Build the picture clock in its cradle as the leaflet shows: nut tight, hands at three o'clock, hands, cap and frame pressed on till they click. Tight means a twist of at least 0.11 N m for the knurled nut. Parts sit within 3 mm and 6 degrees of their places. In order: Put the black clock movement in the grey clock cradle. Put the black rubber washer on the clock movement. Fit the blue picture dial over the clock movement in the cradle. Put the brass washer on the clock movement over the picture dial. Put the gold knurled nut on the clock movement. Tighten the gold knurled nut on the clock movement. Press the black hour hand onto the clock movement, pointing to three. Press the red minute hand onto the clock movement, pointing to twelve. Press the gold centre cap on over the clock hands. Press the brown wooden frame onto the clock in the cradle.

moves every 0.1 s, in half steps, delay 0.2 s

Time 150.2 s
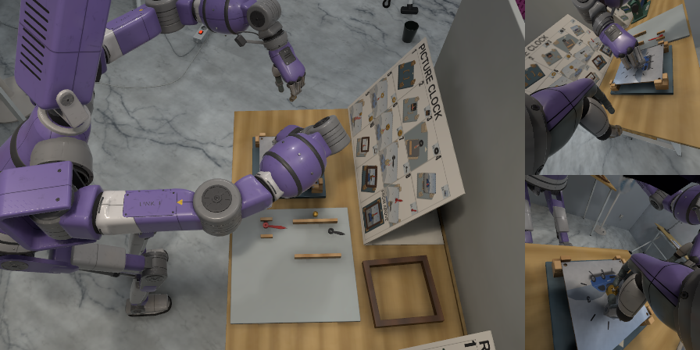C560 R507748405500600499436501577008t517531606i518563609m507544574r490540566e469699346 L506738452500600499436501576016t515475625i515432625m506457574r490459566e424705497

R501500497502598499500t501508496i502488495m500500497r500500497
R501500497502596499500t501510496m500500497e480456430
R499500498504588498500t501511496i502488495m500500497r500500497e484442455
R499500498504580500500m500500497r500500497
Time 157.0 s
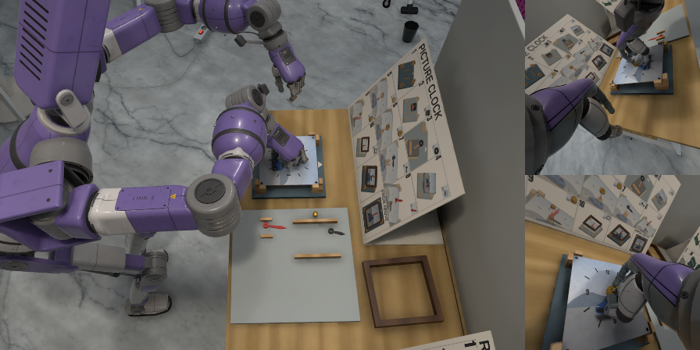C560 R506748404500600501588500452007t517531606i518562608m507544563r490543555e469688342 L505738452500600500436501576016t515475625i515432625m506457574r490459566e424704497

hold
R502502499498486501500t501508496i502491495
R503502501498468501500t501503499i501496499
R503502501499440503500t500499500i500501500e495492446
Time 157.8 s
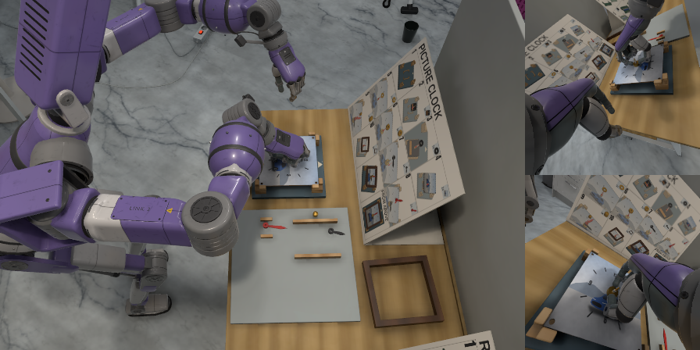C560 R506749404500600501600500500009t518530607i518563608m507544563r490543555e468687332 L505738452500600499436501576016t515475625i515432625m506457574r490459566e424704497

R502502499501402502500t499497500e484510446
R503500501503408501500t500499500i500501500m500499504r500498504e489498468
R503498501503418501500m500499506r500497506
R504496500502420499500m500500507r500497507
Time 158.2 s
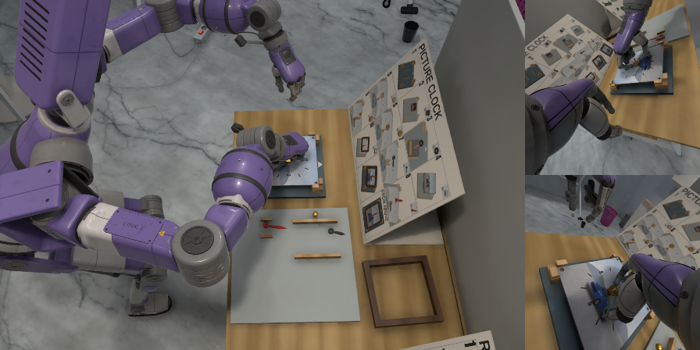C560 R506749404500600499574501567014t517527607i517566608m507544563r490543556e465688318 L506739452500600499436501576016t515475625i515432625m506457574r490459566e424704497

R503502501500422500500m500500506r500499506
R502500504501420502500m500500505r500500504e509564522
R500500504501416502500r500500503
R500502500500406500500m500500502
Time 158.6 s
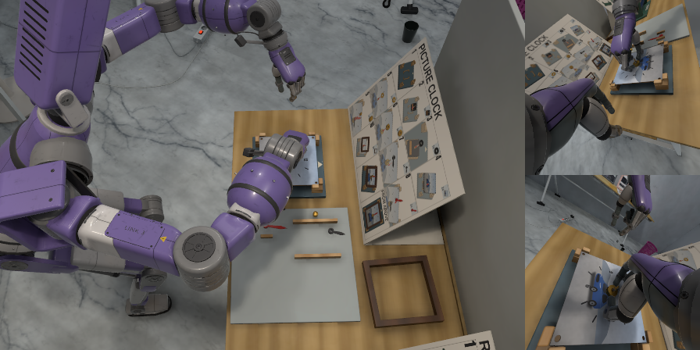C560 R507749404500600499524501597013t517527607i517566608m507544571r490540564e465692317 L506738452500600499436501576016t515475625i515432625m506457574r490459566e424704497

R501500502500400500500
R499502503500400500500
R497500503500430500500
R498498501500468500500
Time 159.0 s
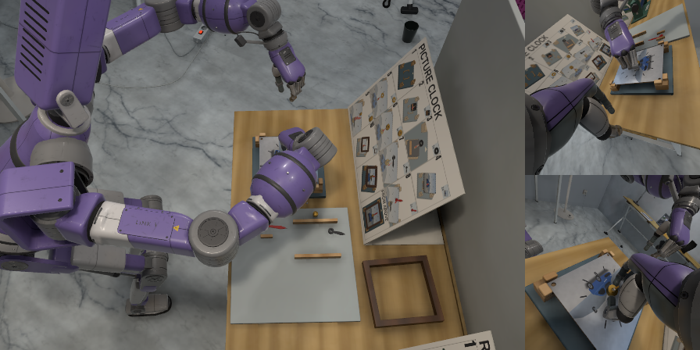C560 R507749404500600500456500590013t517527607i517566608m507543574r490540566e468702330 L506738452500600500436501576016t515475625i515432625m506457574r490459566e424704497

hold
hold
hold
hold
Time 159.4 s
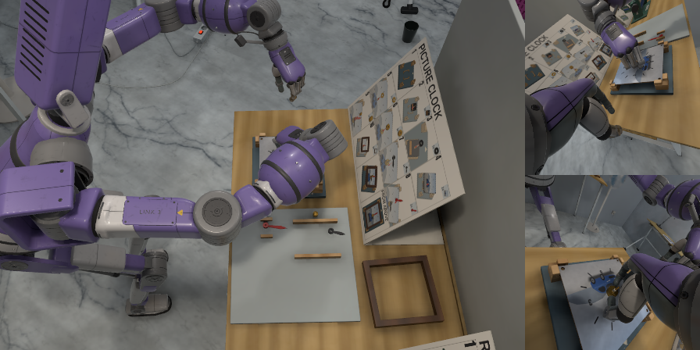C560 R506749405500600501437499577013t517527607i517566608m507543574r490540566e469702341 L505738452500600499436501576016t515475625i515432625m506457574r490459566e424704497

hold
R502502499
hold
hold
hold
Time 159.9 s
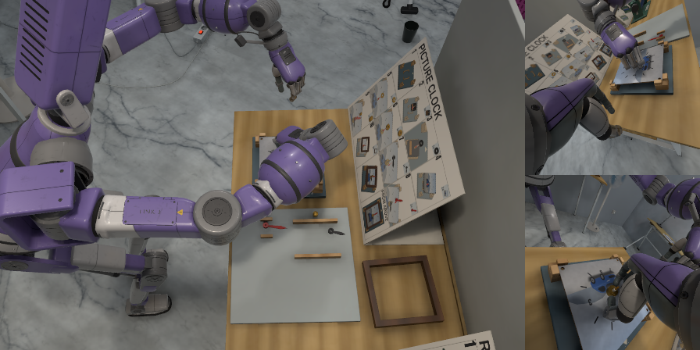C560 R507749405500600501437499577013t517527607i517566608m507543574r490540566e469702341 L506738452500600499436501576016t515475625i515432625m506457574r490459566e424704497

R500500500500514500500t501504500i501496500e501492482
R500500500500532500500t501505500i501495500
R501500497498564501500i501495500
R503500497500594500500t500503500i499500500
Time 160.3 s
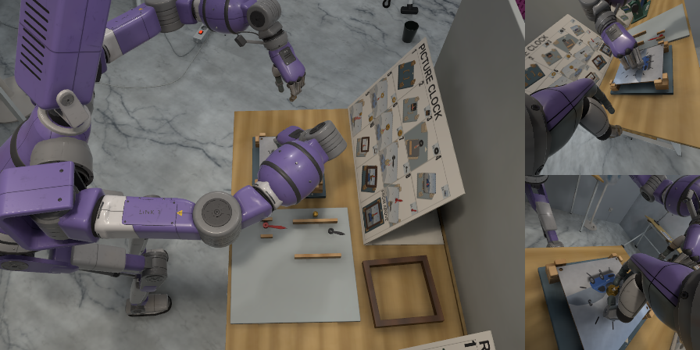C560 R507749405500600500442500582010t517529607i518565608m507543574r490540566e469701340 L506738452500600499436501576016t515475625i515432625m506457574r490459566e424704497

R501500497502600499500t500500499i500497498
R500500496502598499500t501505496i501491495m500500498r500501498e479468422
R499500498502592499500t502510494i503486492m500500497r500500497
R499498498502584499500t502512494m500500497
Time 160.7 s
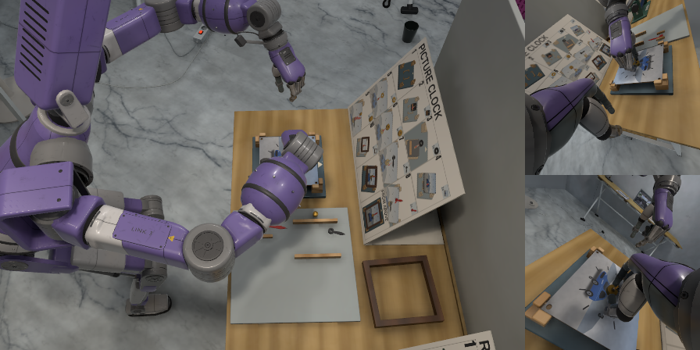C560 R507749404500600499504501600008t517531606i518563608m507543574r490540566e467700323 L505738452500600499436501576016t515475625i515432625m506457574r490459566e424704497

R497498499502580499500t501513494i503486493m500500497r500500497
R497500499500582500500m500500497r500500497
R498500501500586500500m500500497
R498500501500592500500m500500497r500500497
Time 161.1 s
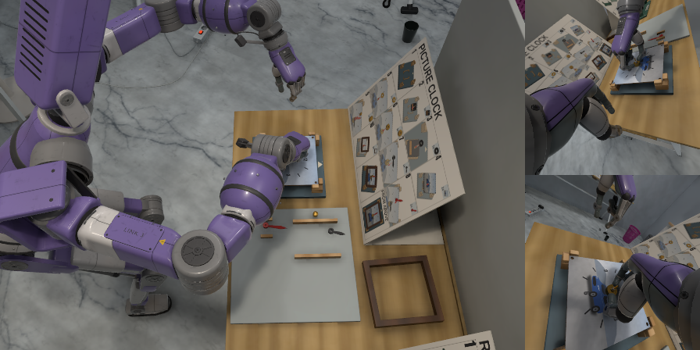C560 R507749403500600500561500579007t518531606i519562608m507544570r490540562e464692315 L506738452500600499436501576016t515475625i515432625m506457574r490459566e424704497

R498500501499602498500
R499500503499610498500t502512494i501487493m500500497r500501497
R500500504497614499500m500500497e521500598
R500500504497614499500r500501498
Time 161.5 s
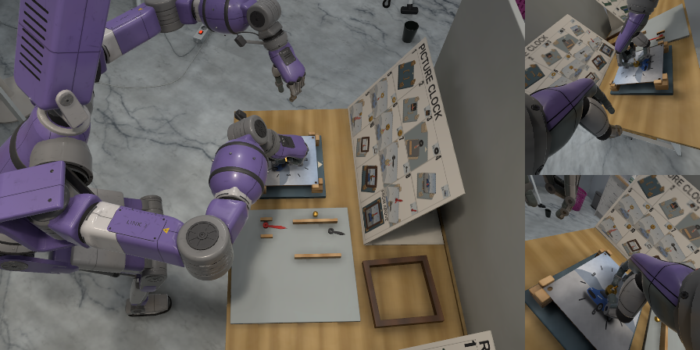C560 R506749403499600501598500520007t517531606i520562608m507544566r490541559e466691322 L505738452500600500436501576016t515475625i515432625m506457574r490459566e424704497

R500500504497612499500t502511494m500501498r500501499e508504605
R500502504498610501500i501488494r500501499e500490606
R502502504496612502500e491474610
R502500506496596500500e485472595
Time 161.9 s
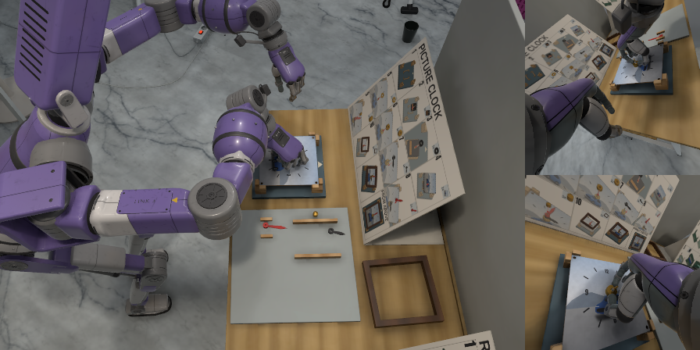C560 R505749403500600501581501441007t517531606i520562608m507544563r490542557e469692342 L505738452500600500436501576016t515475625i515432625m506457574r490459566e424704497

R503500503497554499500
R505500502500518500500e496494521
R504500500
Rt504510495i501488494r500501500
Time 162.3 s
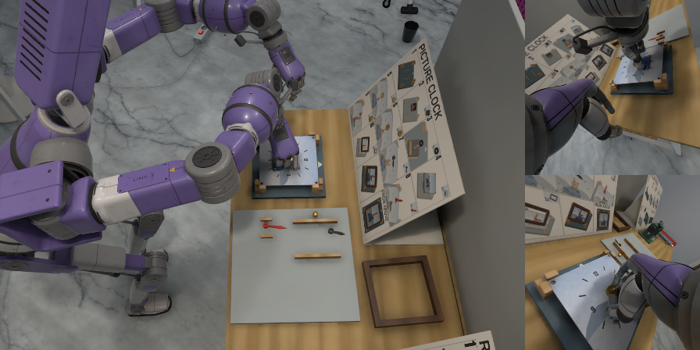C560 R505749404500600500539500408007t516531606i519562608m507545563r490542556e468687359 L505738452500600499436501576016t515475625i515432625m506457574r490459566e424705497

hold
hold
hold
hold
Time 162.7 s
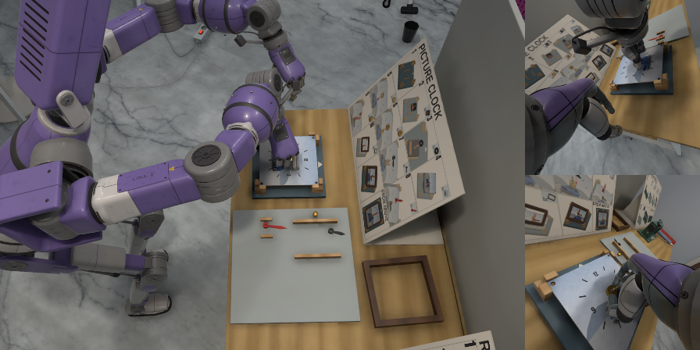C560 R505749404500600501538500408007t516531606i518562608m507545563r490543556e468687359 L505738452500600499436501576016t515475625i515432625m506457574r490459566e424704497

R504500500498486501500t502506497i501493497
R504500500498468501500t500501500i500499500
R506500500500436500500t500499500i500501500
R506500498500408500500t500498500i500502500e505472427
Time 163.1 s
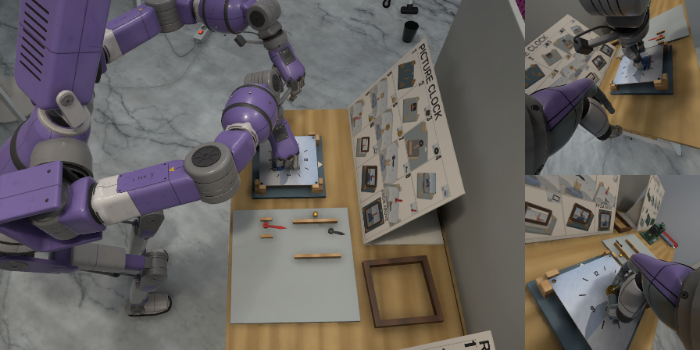C560 R505749404500600500545500410007t517531606i518562608m507545563r490543556e468686359 L505738452500600499436501576016t515475625i515432625m506457574r490459566e424705497

R503500497500392500500t500497500i500502500
R501500497498390501500t499497500i500503500e496480406
R501500497498390501500t499497500
R502498499500390500500e487496404
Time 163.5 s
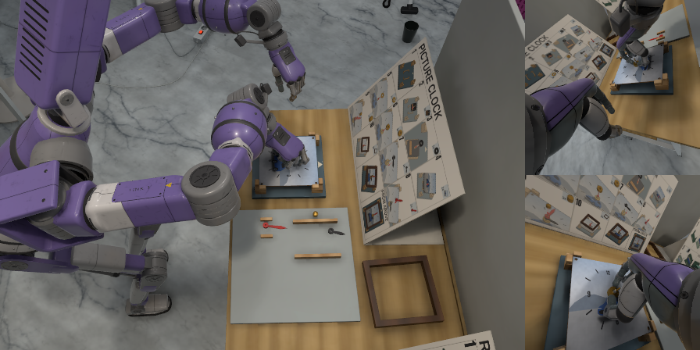C560 R506749404500600500591500458011t517528607i518564609m507545563r490543556e468682345 L505738452500600499436501576016t515475625i515432625m506457574r490459566e424704497

R504500498501388502500t501500500m500499505r500498504
R504500500500392500500t501501500i500500499m500500506r500497506e482506425
R503498501502406499500i499500499m500500506r500497507e485496452
R503498501502418499500m500500506r500499505
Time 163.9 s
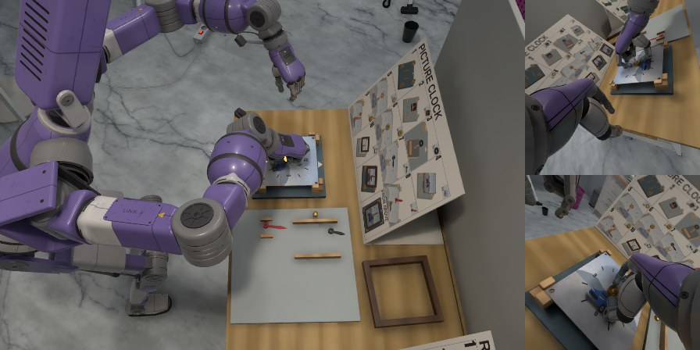C560 R506749403499600499593501537014t516526607i518566608m507544565r490542558e466681325 L505738452500600499436501576016t515475625i515432625m506457574r490459566e424704497

R503498501502424499500r500500503
R504498500502426499500m500499504r500500502
R504500500500426500500e508562499
R503500503501426502500r500500501e512576513
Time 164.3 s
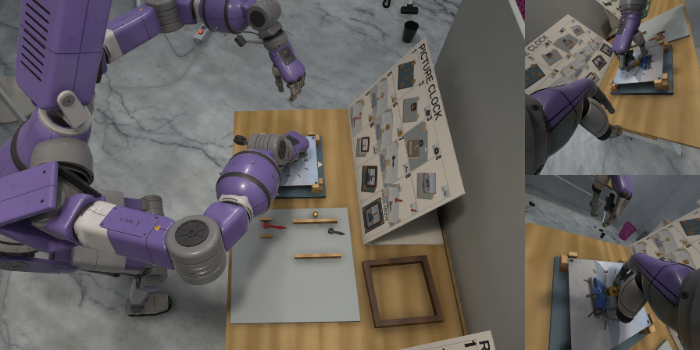C560 R506749404500600500554500584013t517527607i517566608m507544572r490540564e464682317 L506738452500600499436501576016t515475625i515432625m506457574r490459566e424705497

R503502501501416502500e513574531
R501502502500404500500r500500501
R499500503500398500500
R497500503500392500500
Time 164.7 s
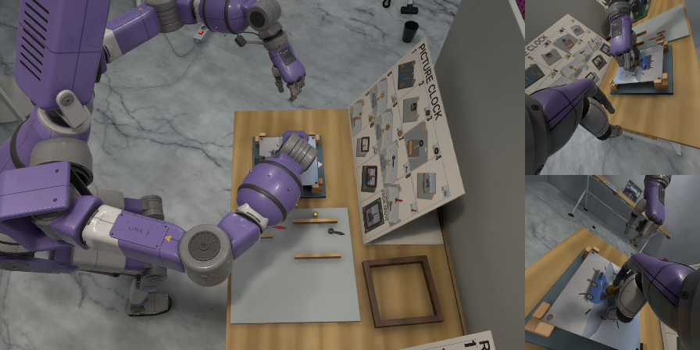C560 R507749404499600500499500600013t517527607i517566608m507543574r490540566e466696320 L506739452500600500436500576016t515475625i515432625m506457574r490459566e424704497

R499500503499400498500
R500500504499412498500e502482631
R499500503497428499500
R500498500497460497500
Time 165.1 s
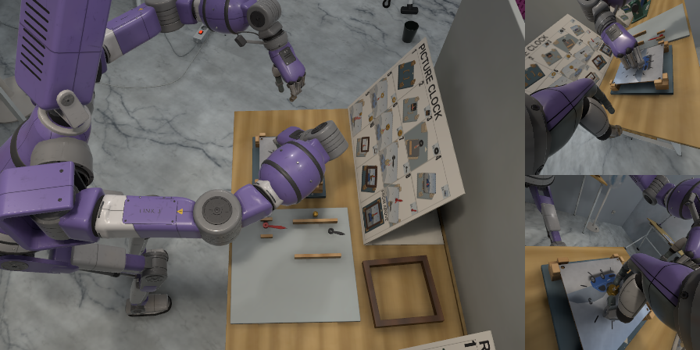C560 R507749404500600501431499572013t517527607i517566608m507543574r490540566e469701341 L506738452500600500436500576016t515475625i515432625m506457574r490459566e424704497

hold
hold
hold
R501500502498514501500t501505500i501496500
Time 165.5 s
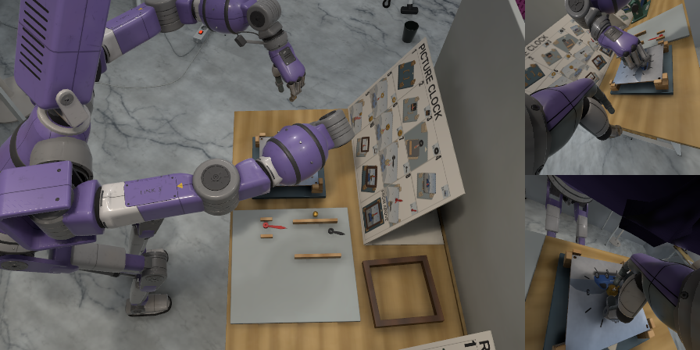C560 R506749405500600501415499552013t517527607i517566608m507543574r490540566e468699357 L506738452500600499436501576016t515475625i515432625m506457574r490459566e424704497

R503500501498532501500i501495500
R503500497500560500500
R501500497500584500500t500498500i500499500e498500369
R500500496502598499500t500503497i500495497m500501499r500500498
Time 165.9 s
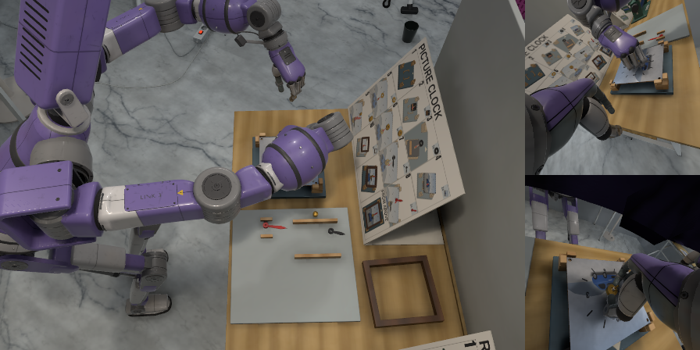C560 R507749405500600499424500565008t518531607i518564608m507543574r490540566e469699352 L506738452500600499436501576016t515475625i515432625m506457574r490459566e424704497

R500498496502600499500t501509495i502490494m500500497r500500497
R501498497502600499500t501513494i502487493e481476406
R501498497502596499500m500500497r500500497
R498498496504586498500t503513494i503487494m500500497r500500497
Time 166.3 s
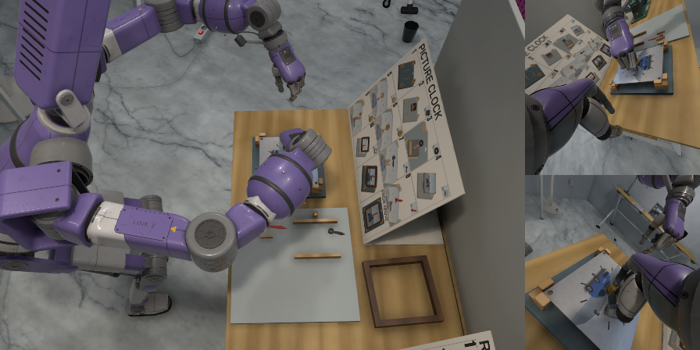C560 R507749404500600499486501599007t517531606i518563607m507543572r490540564e468698327 L506738452500600499436501576016t515475625i515432625m506457574r490459566e424704497

R499498498504582498500m500500497e485446469
R497500499503578501500t504514494m500500497r500500497e491456489
R496500500501578502500t504513494m500500497 Le500500500
R496502500500578500500m500500497r500501497
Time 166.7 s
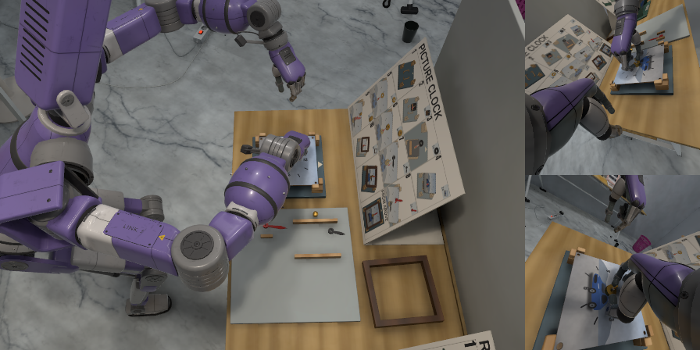C560 R507749404500600500548500588006t515531606i520562608m507543568r490540561e464689316 L506738452500600499436501576016t515475625i515432625m506457574r490459566e424704497

R496500502499586498500
R496500502499594498500t505511494i499488494m500501497r500501498e514488550
R497500503500596500500t506511494i499489494r500501498
R499500503498600501500e518496581
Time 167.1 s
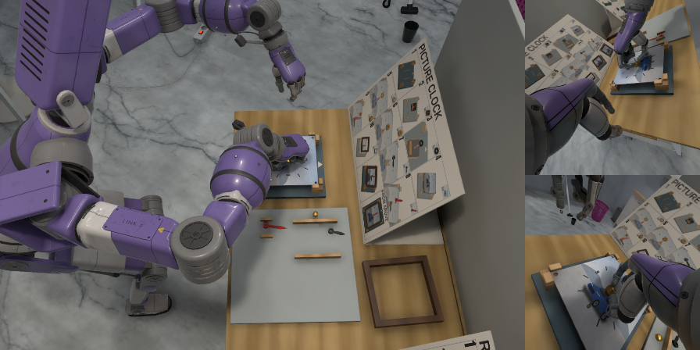C560 R506749403500600500590500544006t514532606i521562608m507543565r490541558e465686319 L506738452500600499436501576016t515475625i515432625m506457574r490459566e424704497

R500502504497600499500i502490495m500501499r500501499
R499500507497598499500t507510495i502491496r500501500e512502597
R500500511497568499500i501493497
R502500510497528499500
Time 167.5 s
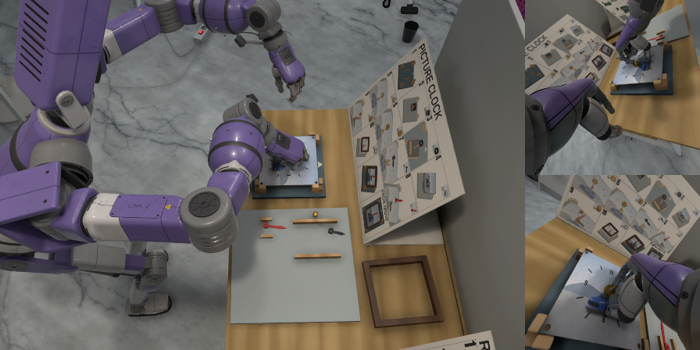C560 R506749402500600501596501473005t513532606i518560607m507545563r490542556e468685333 L505738452500600500436500576016t515475625i515432625m506457574r490459566e424705497

R502500510t507507496
Ri501494497
Rt506505498i501495497
R504502509500490500500t503502499i501498499
R504504509500474500500t500499500i500499500
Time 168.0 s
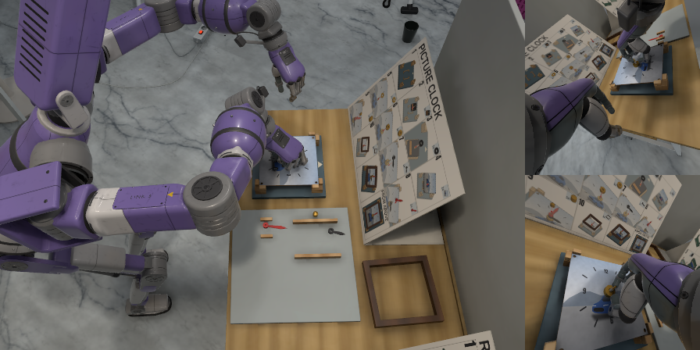C560 R505749402500600500589500454004t511533606i518560607m507545563r490543556e469685341 L505738452500600500436501576016t515475625i515432625m506457574r490459566e424704497

R506504508500442500500t501498500i500501500
R505504507498410501500t501497501i500502500e491492430
R503504503498392501500t502497501e485494415
R503502501500390500500t501496500i500503500
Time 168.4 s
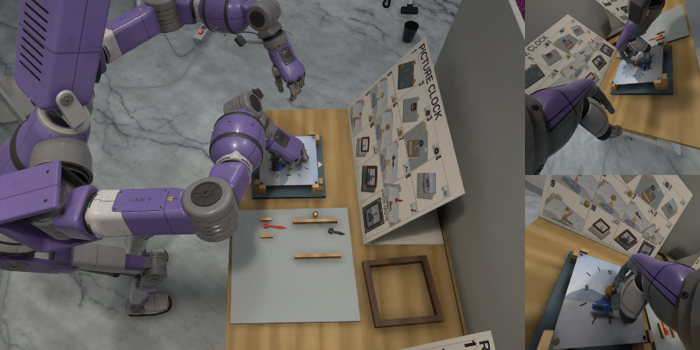C560 R506749403500600501596500473006t510532606i518561608m507545563r490543556e469685336 L505738452500600499436501576016t515475625i515432625m506457574r490459566e424704497

R504502498500400500500t500496499i499503499
R504500498500406500500e485498454 Le501500502
R503500501502414499500t502500500i499502500m500499504r500499504
R503498501502420499500t504501501m500498507r500499505
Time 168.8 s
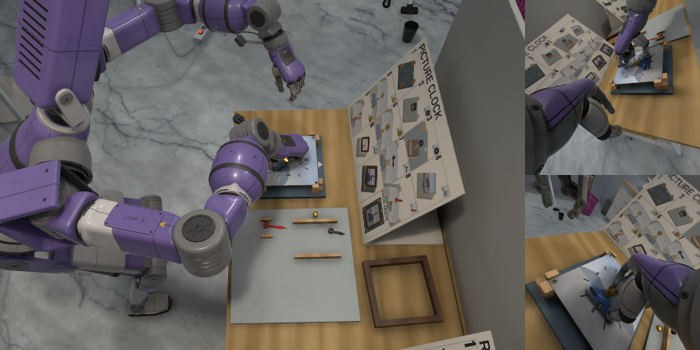C560 R506749404500600499587501548012t511528606i518564607m507545563r490543556e465685320 L505739452500600499436501576016t515475625i515432625m506457574r490459566e424704497

R503498501502422499500t505501501m500499508r500499505
R503500503501422502500t504500500m499500506r500499505e508556510
R503500503501418502500m499500505r500499505e510578524
R501502502500410500500
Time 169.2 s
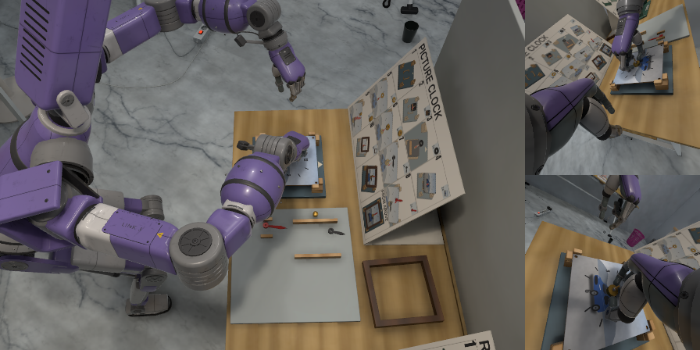C560 R507749404501600500544500590013t514527607i517566607m507543569r490542561e464688316 L505738452500600499436501576016t515475625i515432625m506457574r490459566e424704497

R500502500500402500500m500500502
R499502503500400500500
R497500503502434499500
R499500503500474500500
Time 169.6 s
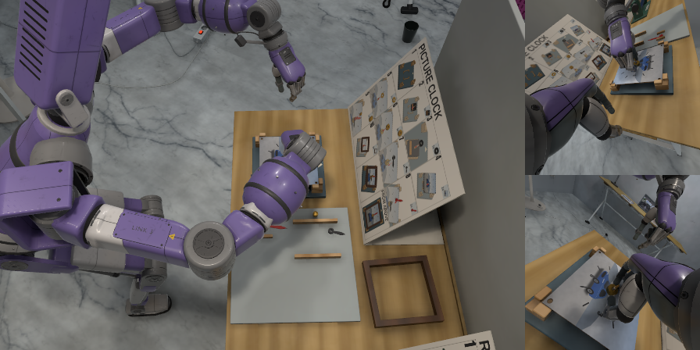C560 R507749404500600500479500598013t517527607i517567607m506543574r490541566e467701326 L506738452500600500436501576016t515475625i515432625m506457574r490459566e424704497

hold
hold
R500500500497514499500t501502500i500498500
R500500500499532498500t501505500i501495500
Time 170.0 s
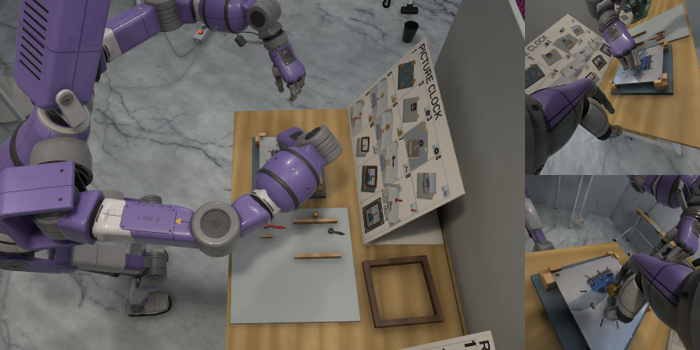C560 R507749404499600501451499587013t517527607i517567607m506543574r490541566e469702335 L505738452500600499436501576016t515475625i515432625m506457574r490459566e424704497

R501500497499560498500
R500500496500582500500i500495500e486484424
R500500496500590500500t500500499i500498499
R499500498502586499500t501505497i501493497m500500498r500500498
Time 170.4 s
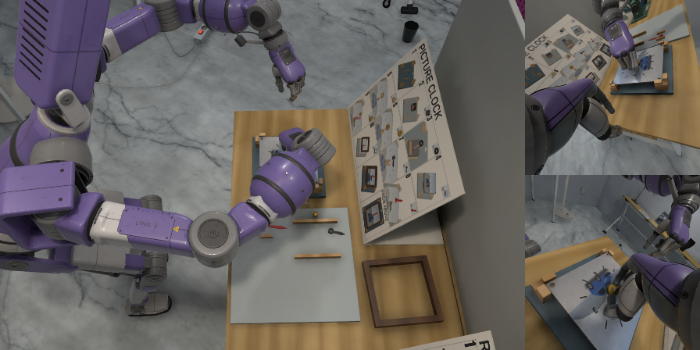C560 R507749404500600500473500596008t517531607i518563608m506543574r490541566e468702328 L506738452500600499436501576016t515475625i515432625m506457574r490459566e424704497

R497500499502582499500t501510494i502489493m500500497r500500497
R497500499503580501500t502512494i502489494m500500497
R496500500500582500500t503514494i502487494m500500497r500500497e498504494
R496498500500588500500m500500497r500500497e503522507
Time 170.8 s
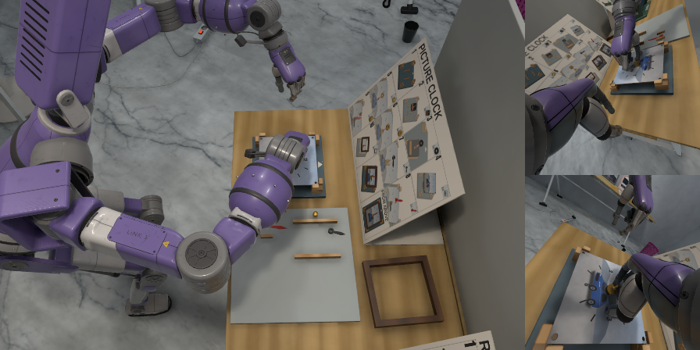C560 R507749404500600499537501593007t516531606i518562607m506543572r490541564e465696316 L506738452500600499436501576016t515475625i515432625m506457574r490459566e424704497

R496500502500594500500t505513494m500500497
R496500502499598498500m500500497r500500497
R496498506499578498500t507511495i502490495m500500497
R497498508499542498500t507509496i502492496m500500497r500501497
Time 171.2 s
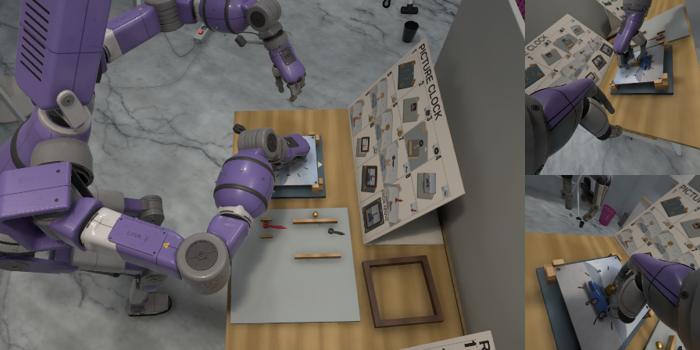C560 R507749403499600500586501551005t513532606i518560607m506543568r490541560e465697317 L506739452500600499436500576016t515475625i515432625m506457574r490459566e424704497

R497498510499512498500t508507497i501494497m500500497
R497500510t508504498i500497498m500500497r500501498
Rm500501498r500501498
Rt508503498i500498498
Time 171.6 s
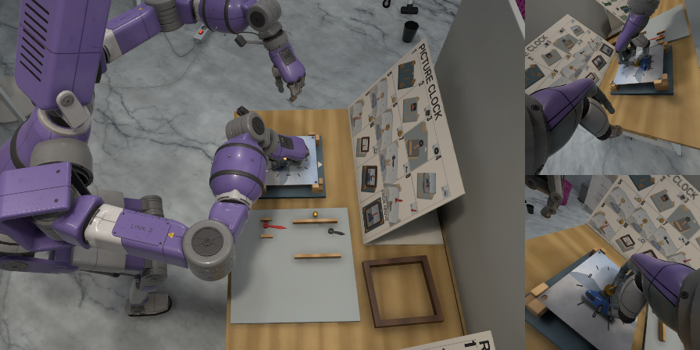C560 R507749402500600500598500518003t512533606i519559607m506544565r490541557e467698323 L506738452500600500436500577016t515475625i515432625m506457574r490459566e424704497

R498502512500492500500t504502499i500499499r500501500
R498502512500480500500t501500500i500499500m500499501r500499501
R499502513500458500500t500499500i500500501e494494481
R500502511498428501500t500498500i500501500e490494470
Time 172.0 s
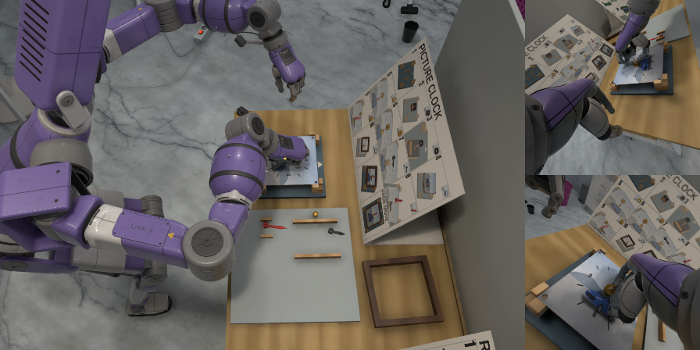C560 R507749402500600500598500519004t513533606i518560607m506544563r490542556e467698323 L505738452500600500436501576016t515475625i515432625m506457574r490459566e424704497

R501502508498408501500t501497501i500502500e487498464
R500502506500408500500t501497501i500502499e491498473
R502500504502420499500t503495500i499504499m500500504r500499503
R503498501502450499500t505496500m500500506r500499505e498498496
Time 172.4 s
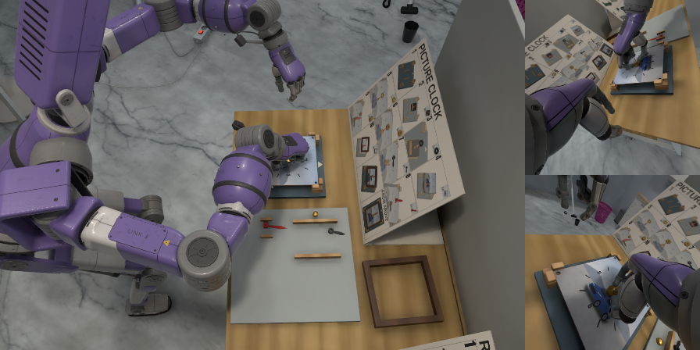C560 R506749404499600499578501562007t511531607i518562608m506543564r490541557e465697317 L505738452500600499436501576016t515475625i515432625m506457574r490459566e424704498

Rt506497499m500501507r500500507
R502500499t504500499m500500506r500500506
R500502500500500500500t502501499m500500505r500500504
Rt500502500
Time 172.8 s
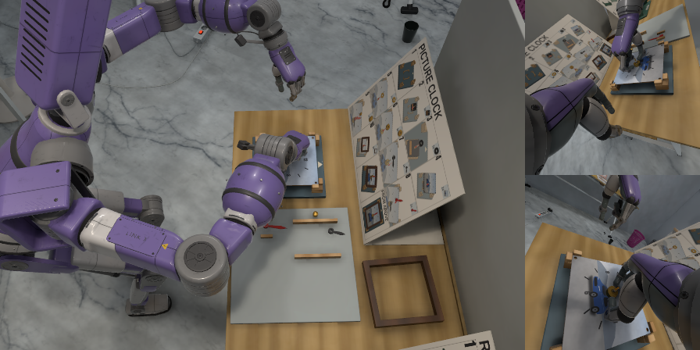C560 R507749404500600500549500587014t516526607i517566607m506543569r490540561e464697315 L506738452500600499436501576016t515475625i515432625m506457574r490459566e424704498

Rr500500501
hold
hold
R499500498
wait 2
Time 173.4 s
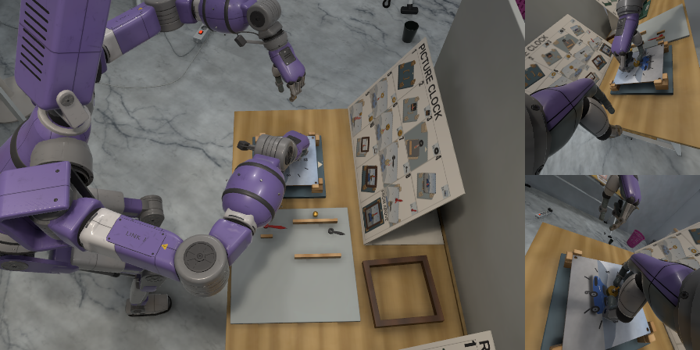C560 R507749404500600500549500587013t517527607i517567607m506543574r490540566e464697315 L505738452500600499436501576016t515475625i515432625m506457574r490459566e424704497

hold
Rt500504500i500496501
R500500500500502500500
Rt500504500i500495500
R500500500500504500500t500499499i500499499
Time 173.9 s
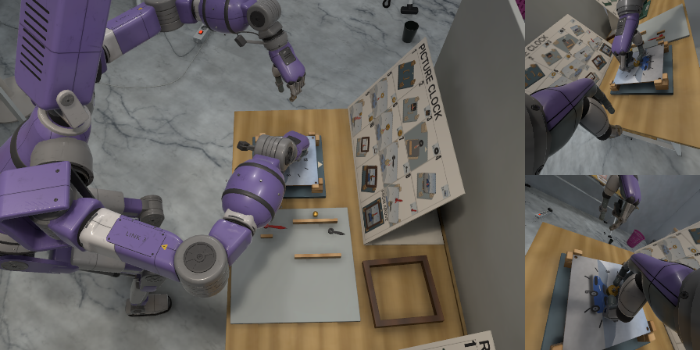C560 R507749404500600500550500587010t517529607i517565608m506543574r490540566e464697315 L506738452500600499436501576016t515475625i515432625m506457574r490459566e424704497

R500500500500514500500t500505497i501494497m500500499r500500499
R500500500500530500500t501512494i502488493m500500497r500500497
R499500498498560501500t502517492i503484491e503510507
R497500499498584501500m500500497r500500497
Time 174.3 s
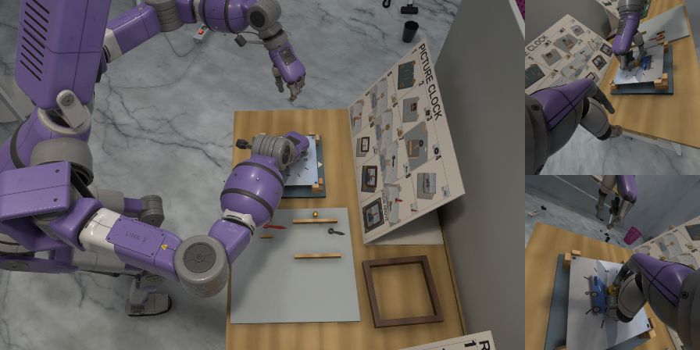C560 R506749404500600500557500582007t517530606i518562607m506543573r490541565e464696315 L506738452500600499436501576016t515475625i515432625m506457574r490459566e424704497

R497500499500596500500t504517492i503484492m500500497r500500497
R498500501502594499500t505516492i503485492m500500497
R498500501499560498500t506515492i502485492m500500497r500500497
Rt508514492i501486492m500500497r500501497
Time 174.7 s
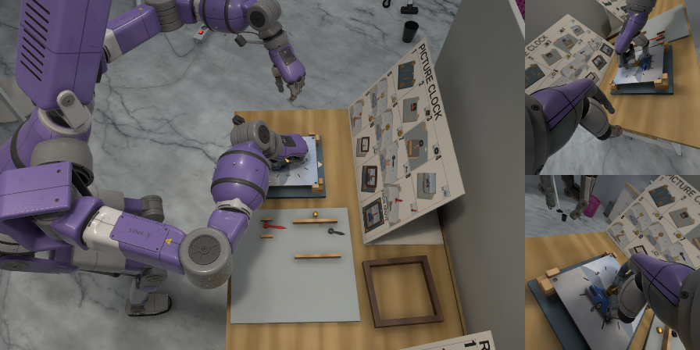C560 R506749403500600500594500535006t513531606i520562608m506543569r490541561e466698319 L506738452500600499436501576016t515475625i515432625m506457574r490459566e424704497

R500502500500504500500t508513493i502487493m500500497
R499502503i502488494m500500497r500501498
Rt507512494i502489495r500501498
Rt507511494i502490495m500501498
